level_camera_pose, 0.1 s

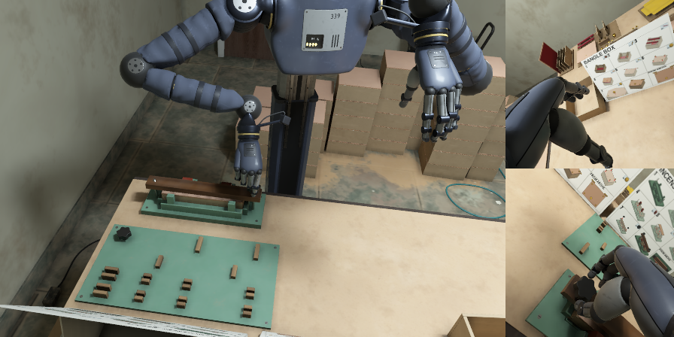R 29 798 862, 0 100 -1, 5 -1 -100, 26, tips 16 19 125, 14 74 125, 6 44 71, -10 40 64, -21 40 57. L 338 439 684, 0 100 0, -14 0 99, 96, tips 15 12 123, 21 -106 124, 4 -106 125, -13 -107 122, -28 -104 102. Base. Camera 902, 2 65 76, 100 -3 0
R507699465500600499505499400026t500500500i500500500m500500500r500500500l500500500 L584610421500600500486500599096t500500500i500500500m500500500r500500500l500500500 B500500500

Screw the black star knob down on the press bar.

R507699465500600499505499400024t484503500i515498500
